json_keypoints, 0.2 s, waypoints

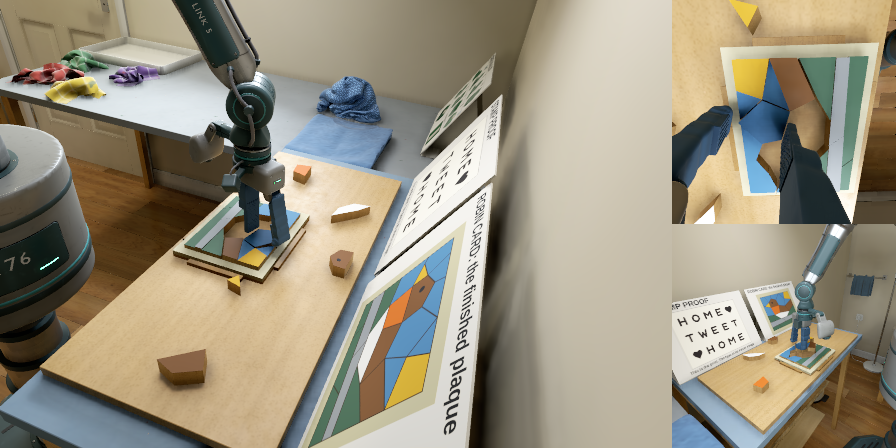R 419 301 57, -1 0 -100, -100 7 1, 62. Camera 887 -199 554, -41 71 -58, 83 55 9
{"arm": {"points": [420.0, 301.2, 177.4, 460.0, 298.2, 57.1, 378.3, 304.3, 57.7]}}

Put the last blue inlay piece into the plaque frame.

{"arm": {"points": [418.7, 301.5, 189.8, 459.5, 297.7, 69.8, 377.8, 303.7, 69.8]}}
